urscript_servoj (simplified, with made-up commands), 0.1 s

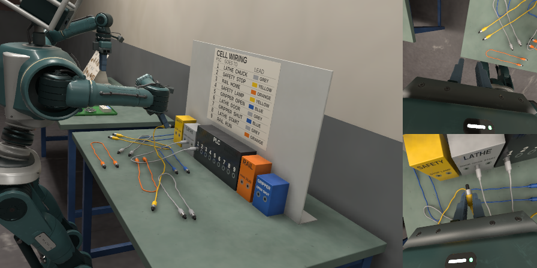R joints 85 1 -90 82 -125 85 82, 533 74 125, 50 -1 -86, 0 -100 1, 13. L joints 150 76 -120 115 115 -110 40, 328 359 314, 0 0 -100, 0 -100 0, 28. Torso joints 409. Base. Camera -101 -1328 572, 48 83 -29, 88 -47 11
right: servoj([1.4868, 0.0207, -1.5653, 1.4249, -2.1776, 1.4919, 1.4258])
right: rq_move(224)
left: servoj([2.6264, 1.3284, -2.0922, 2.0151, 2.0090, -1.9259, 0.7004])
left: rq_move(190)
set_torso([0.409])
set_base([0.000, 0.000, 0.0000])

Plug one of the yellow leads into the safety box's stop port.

right: servoj([1.4874, 0.0184, -1.5656, 1.4231, -2.1775, 1.4934, 1.4262])
right: rq_move(254)
left: servoj([2.6268, 1.3312, -2.0922, 2.0150, 2.0082, -1.9269, 0.6985])
set_base([-0.001, 0.027, 0.0000])
